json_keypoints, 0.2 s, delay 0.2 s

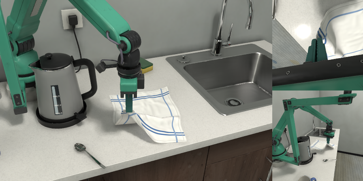R 295 -401 116, 0 1 -100, 33 94 0, 2. Camera 62 -1109 653, 29 79 -54, 94 -34 0
{"arm": {"points": [295.1, -401.6, 236.1, 290.9, -411.2, 116.1, 298.2, -390.6, 116.2]}}

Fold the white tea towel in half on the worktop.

{"arm": {"points": [320.7, -320.7, 256.2, 298.8, -307.5, 138.5, 297.7, -287.9, 142.7]}}
